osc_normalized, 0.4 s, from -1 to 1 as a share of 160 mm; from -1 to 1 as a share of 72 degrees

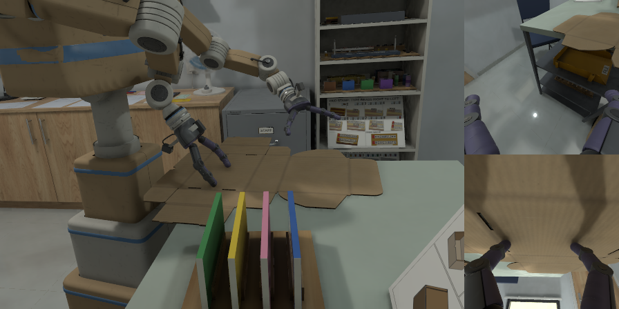R 327 -37 817, 57 5 -82, -9 100 1, 101, tips 0 -60 145, 0 57 146. L 503 366 818, 65 -54 -53, -67 -74 -7, 126, tips 0 102 126, 0 -102 128. Base. Camera 683 -842 1169, -35 88 -33, 94 34 -7

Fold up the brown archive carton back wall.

[0.000, 0.000, 0.000, 0.000, 0.000, 0.000, -0.57, 0.000, 0.008, -0.002, 0.000, 0.000, 0.000, 0.036, -0.425, -0.153, -0.024, -0.006, -0.009, -1.00, 0.000, 0.000, 0.000, 0.000, 0.000, 0.000, 0.000, 0.000, 0.000]
